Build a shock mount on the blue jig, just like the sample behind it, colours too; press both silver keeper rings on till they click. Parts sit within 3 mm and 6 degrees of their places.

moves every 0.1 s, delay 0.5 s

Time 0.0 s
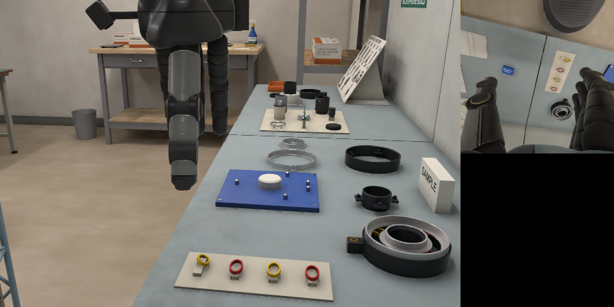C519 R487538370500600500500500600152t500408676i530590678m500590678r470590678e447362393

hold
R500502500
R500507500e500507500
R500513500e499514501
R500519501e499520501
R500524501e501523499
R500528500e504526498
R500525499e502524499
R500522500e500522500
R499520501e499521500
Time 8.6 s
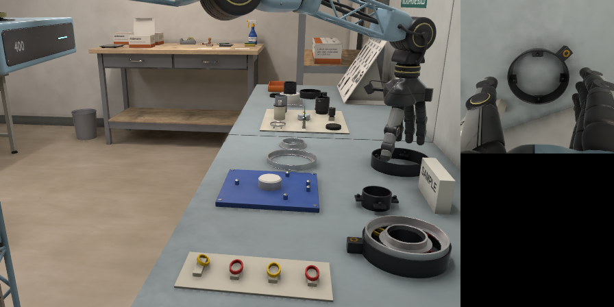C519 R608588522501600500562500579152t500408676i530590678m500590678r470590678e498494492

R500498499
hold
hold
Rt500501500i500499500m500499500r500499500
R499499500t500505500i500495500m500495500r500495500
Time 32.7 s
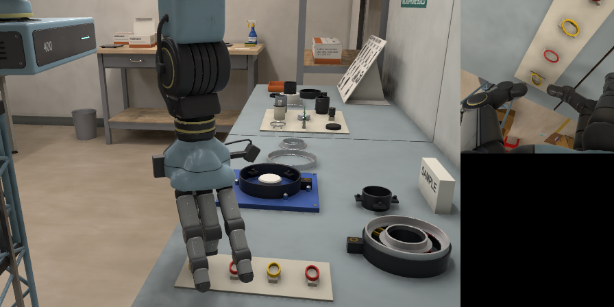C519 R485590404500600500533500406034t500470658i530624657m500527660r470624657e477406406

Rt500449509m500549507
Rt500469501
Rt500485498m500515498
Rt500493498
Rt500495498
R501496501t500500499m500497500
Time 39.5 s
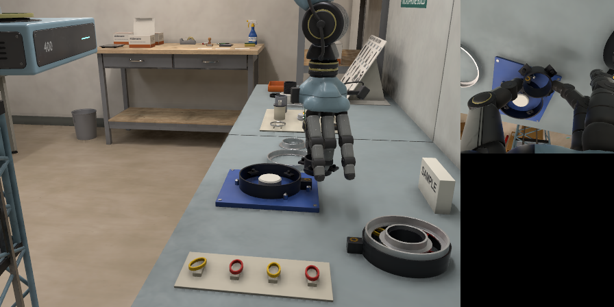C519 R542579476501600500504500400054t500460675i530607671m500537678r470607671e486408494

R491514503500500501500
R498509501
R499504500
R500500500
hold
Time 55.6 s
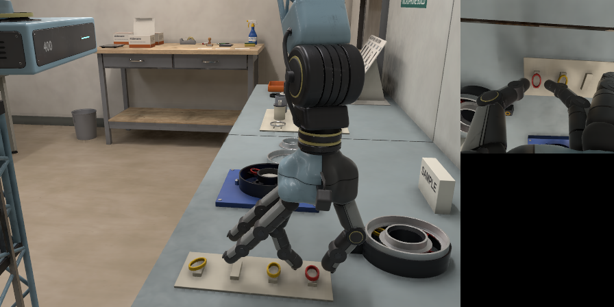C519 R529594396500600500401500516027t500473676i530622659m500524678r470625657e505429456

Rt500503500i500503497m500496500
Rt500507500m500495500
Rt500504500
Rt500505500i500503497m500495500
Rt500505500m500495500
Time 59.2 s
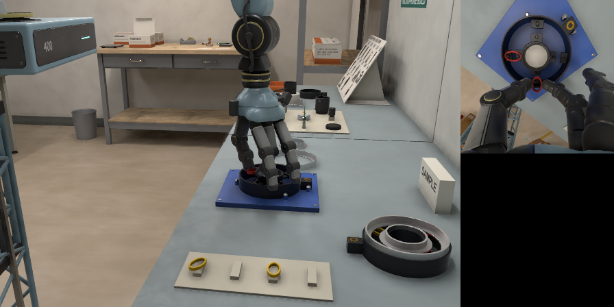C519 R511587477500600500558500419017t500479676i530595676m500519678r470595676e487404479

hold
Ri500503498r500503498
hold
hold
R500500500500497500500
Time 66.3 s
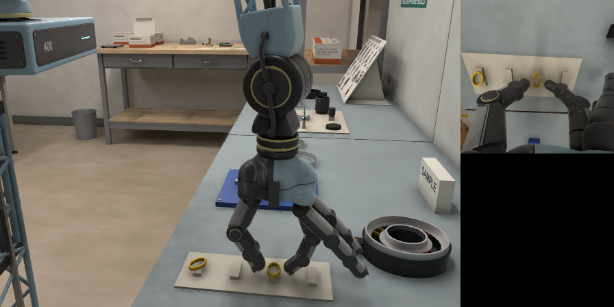C519 R515597399500600500599500484028t500473676i530624657m500524679r470624657e487415410

R500503500500500500500
Rt500505500m500494500
Rt500505500m500495500
Rt500501500m500499500
Rt500503499i500499501m500495498r500499501
Rt500506497i500493506m500491496r500493506
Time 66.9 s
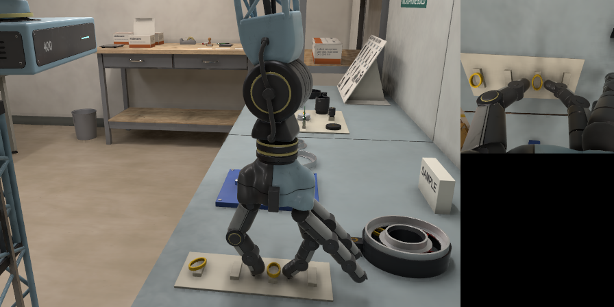C519 R514597399500600500599500484021t500475676i530624657m500520678r470624657e488416410

R501502501t500506498
R501501501i500492506r500492506
R501498500i500492506r500492506
R501494501i500492506r500492506
R501485504i500492505m500493498r500492505
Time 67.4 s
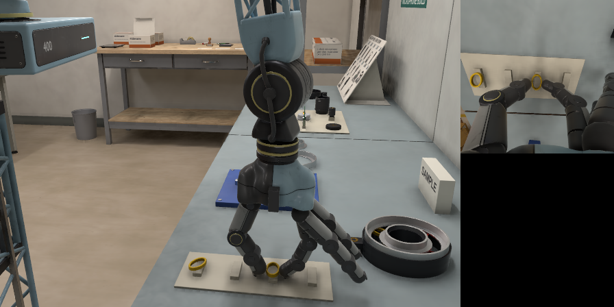C519 R514597398499600500599501484017t500477676i530623659m500518678r470623659e488416410

R502477511500501500500t500503499i500492505m500496499r500492505
R504476525500504500500i500495503r500496503
R507479539500508500500i500499500m500496499r500499500
R509486549500511500500i500503498r500502498
R509491553500513500500
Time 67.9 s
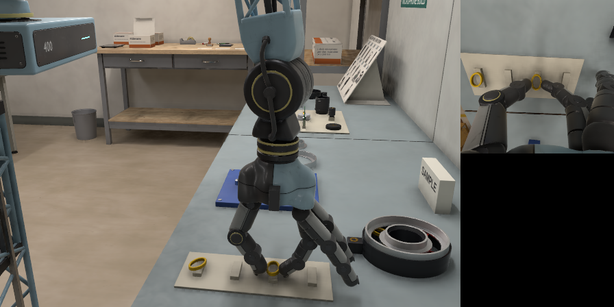C519 R515596399500600500599500484017t500477676i530611667m500517677r470611668e486414411

R508495555500516501500t500504499i500501500m500494498r500501500
R508496555500517501500i500497502m500493498r500498502
R509496555500518500500t500505498i500494503m500492497r500495503
R509495555500518500500t500506498i500494503m500491497r500494503
R508494555500518500500i500493504r500494503
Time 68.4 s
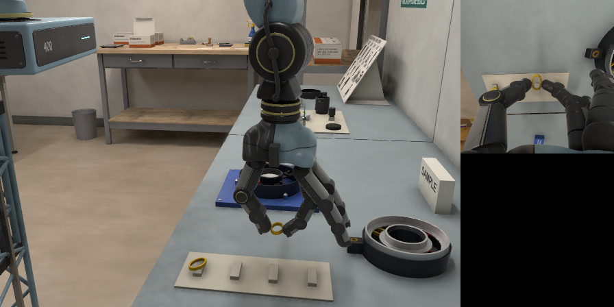C519 R518585417501600500596499471017t500477676i530607670m500518678r470607670e487405430

R507494555500517500500i500494503r500493503
R506496556500516500500i500494503r500494503
R506498555500514500500
R506499556500512500500
R506501554500510500500
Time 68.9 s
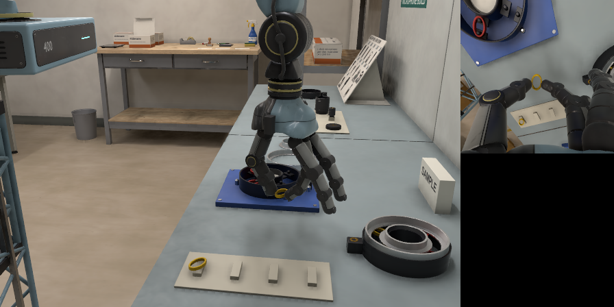C519 R523583447500600500581500441016t500478676i530602672m500517678r470602672e489403458

R507507549500506499500
R507513540
R505515524i500499500r500499501
R503513509t500504499i500501499m500494498r500501499
R501509501501500500500t500503499i500506497m500495498r500506497
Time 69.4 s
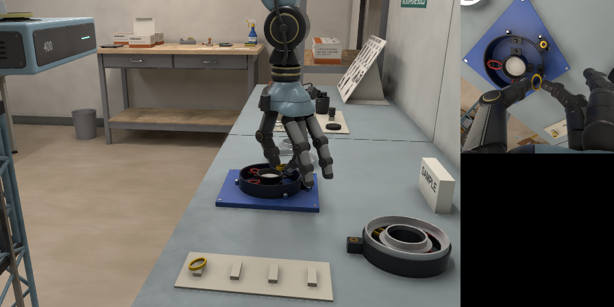C519 R527581477500600500562500421016t500478676i530596676m500517678r470596676e486404486

Ri500510495m500496499r500509495
R500501500t500503499i500510495r500510495
Ri500508496r500508496
hold
Ri500503498m500495498r500503498
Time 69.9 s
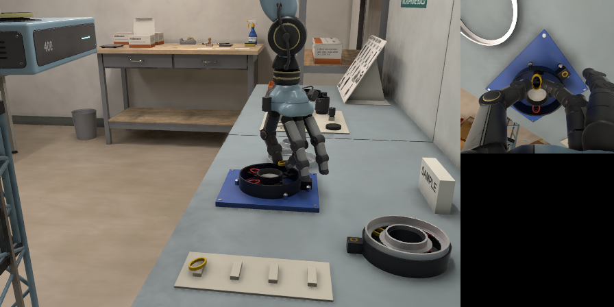C519 R530588491500600500559500419017t500477676i530597675m500517678r470597675e487411495

hold
hold
R500500498500501500500
R501501496500502500500
R501503497
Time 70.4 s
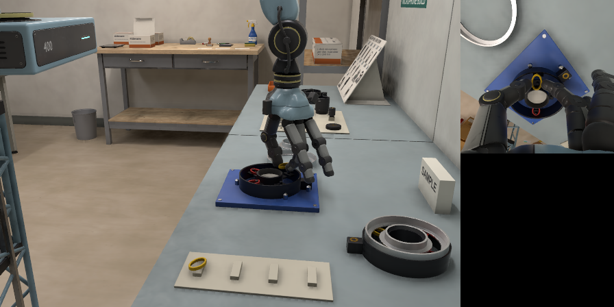C519 R530588491500600500559500419017t500477676i530608669m500518678r470609669e488411494

R500504499
R500504501
R500504501
R500503500
R500503499
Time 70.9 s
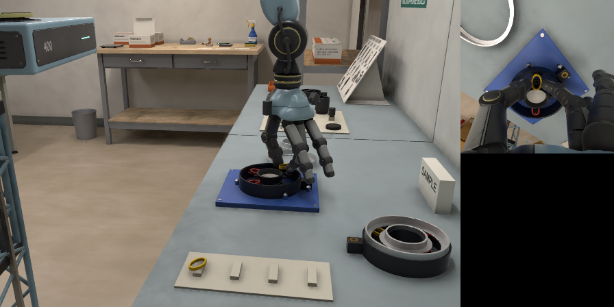C519 R530589490500600500558500418017t500477676i530609668m500518678r470610668e488411494

R500502499
R500502500
R501503500
R500504500500499500500
R500503499
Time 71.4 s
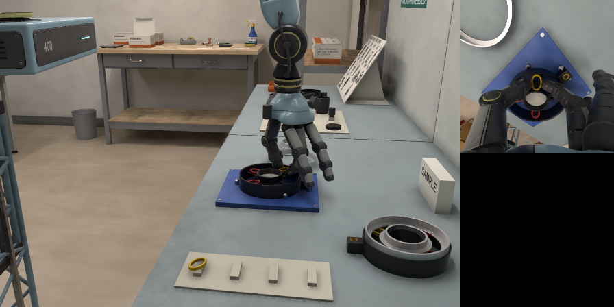C519 R530591491500600500558500418017t500477676i530609668m500518678r470610668e490413494

hold
hold
hold
Rt500501499m500498499
Rt500499500m500499500
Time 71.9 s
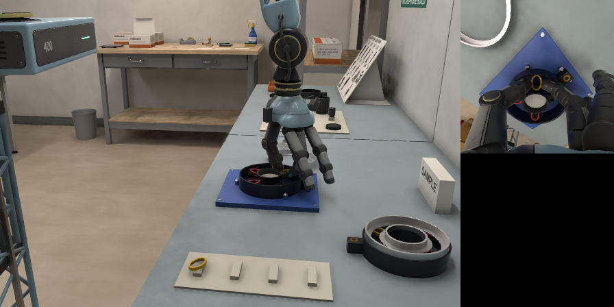C519 R530592490500600500558500419017t500477676i530609668m500518678r470610668e491414493

Rm500501500
hold
Rt500499500m500501500
Rt500498500m500501500
Rm500502500
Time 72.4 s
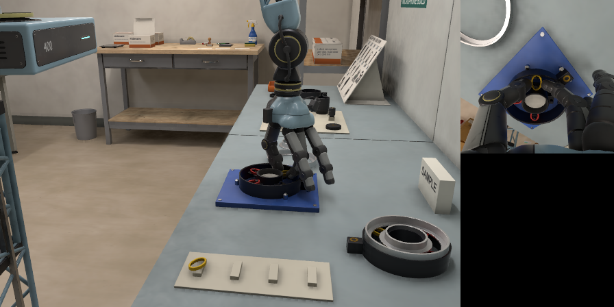C519 R530592490500600500558500419018t500477676i530609668m500518678r470610668e491414493

Ri500502499r500502499
Rt500501500i500508494m500502500r500508494
Rt500501500i500511492m500502500r500511492
Ri500511492r500510492
Ri500508494r500507494
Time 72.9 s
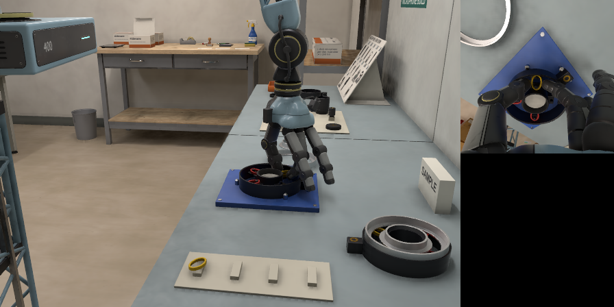C519 R530592490500600500558500419023t500475676i530609668m500520678r470610668e491414493

Rr500504496
R499494500r500503498
R499483500i500501499
R495474491t500498500m500502500
R489472477500499500500i500501499
R483479464500498500500
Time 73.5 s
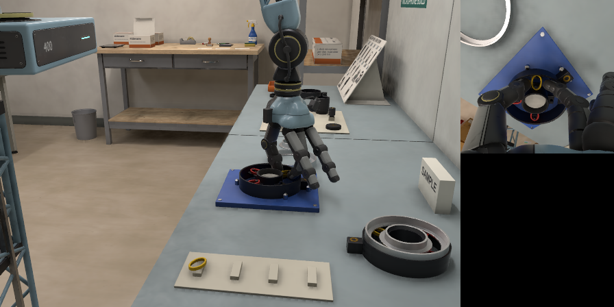C519 R530592490500600500558500419024t500475676i530623658m500523678r470622659e491414493

R480490457500497501500
R477498454500496501500
R475500453500495501500
R475501452500495500500
R475502453500495500500
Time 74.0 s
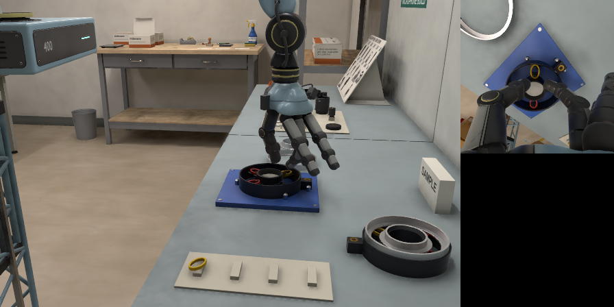C519 R527582484501600500559500419027t500474676i530624657m500524678r470625657e485403486

R476503452500495501500
R477503452500494501500
R476503451500494500500
R475504453500495500500
R475503453500495500500
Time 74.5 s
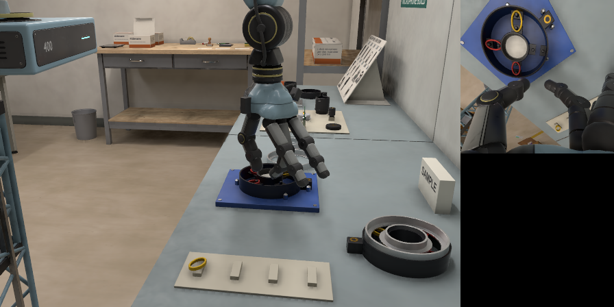C519 R512581457501600500567500425028t500473676i530625657m500524678r470624657e486399462

R476502453500496500500
R476503452500496500500
R476505452500497501500
R478509456500498501500
R482515463
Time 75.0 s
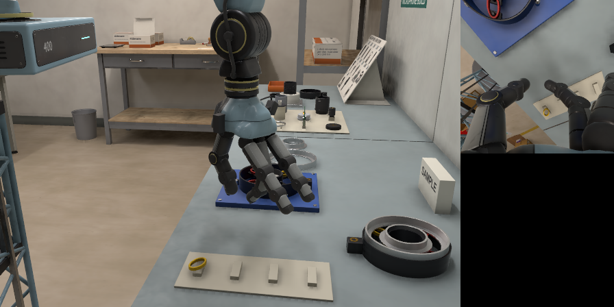C519 R500583433500600500573500432028t500473676i530625657m500524678r470624657e483399435

R487517474
R493516487
R497511496
R499506500
hold
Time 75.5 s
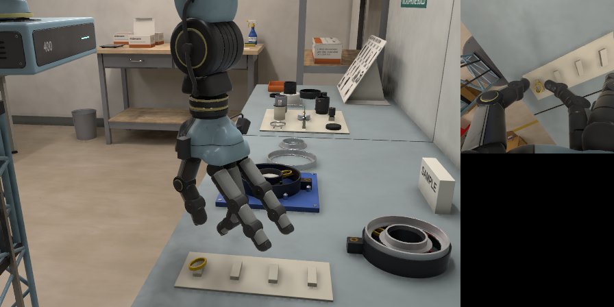C519 R487587407500600501578501437028t500473676i530625657m500524678r470624657e478403411

R500500500
hold
hold
R500504500
R501509501
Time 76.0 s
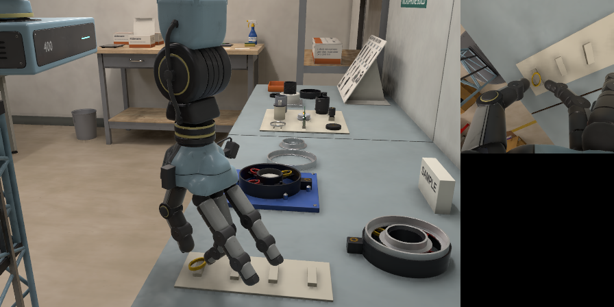C519 R485592404500600500578501437028t500473676i530625657m500525678r470624657e479407406

R501511501500499500500
R501510501
R500507500
R500505500
hold
hold
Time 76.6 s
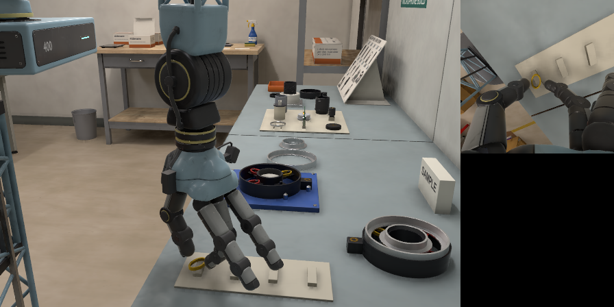C519 R485596404499600500578501437028t500473676i530625657m500525678r470624657e481410405

Rt500503500m500497500
Rt500507500m500495500
hold
Rm500495500
Rt500502500m500499500
Rt500502499i500499501m500495498
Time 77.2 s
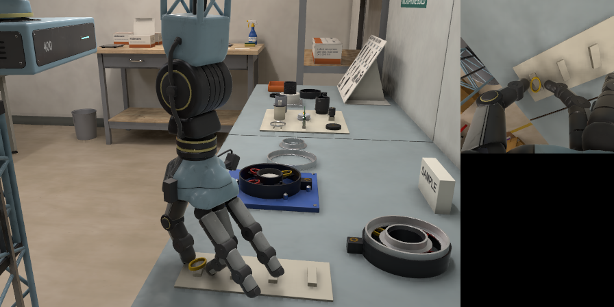C519 R485597404500600500578500438027t500473676i530625657m500524678r470624657e482412405

Rt500505498i500494505m500491497r500496504
Ri500493506r500492507
Rt500506498i500492506r500491508
R500499500i500492506r500490508
R500496500i500492506r500492506
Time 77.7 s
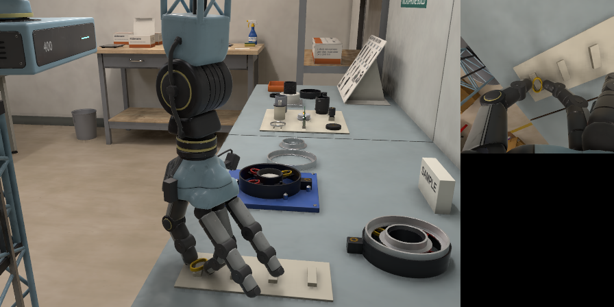C519 R485597404500600500578501438019t500478676i530625657m500520678r470624657e482412405

R501490502t500505499i500492505m500494498
R503481506t500503499i500492505m500496499r500499501
R509476516500495500500t500502499i500495503m500497499r500503498
R517477531500488500500i500499500r500504497
R524482541499480500500i500502499r500505496
